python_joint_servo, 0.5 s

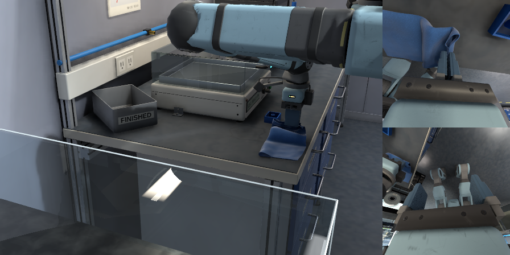R joints 90 20 -82 104 -87 98 -96, 510 -19 250, 0 0 -100, 0 -100 0, 94. L joints 90 41 -110 111 82 -72 118, 517 192 48, 0 1 -100, 72 -70 -1, 4. Torso joints 294. Camera -410 851 499, 86 -33 -39, -36 -93 0
right.servo_j([1.579, 0.352, -1.426, 1.820, -1.527, 1.712, -1.670])
right.gripper.move(0.094)
left.servo_j([1.568, 0.708, -1.922, 1.941, 1.435, -1.251, 2.056])
left.gripper.move(0.004)
torso.move(0.294)

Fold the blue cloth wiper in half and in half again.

right.servo_j([1.572, 0.353, -1.433, 1.822, -1.535, 1.705, -1.670])
left.servo_j([1.530, 0.594, -1.934, 1.801, 1.489, -1.292, 2.023])
left.gripper.move(0.006)
torso.move(0.300)
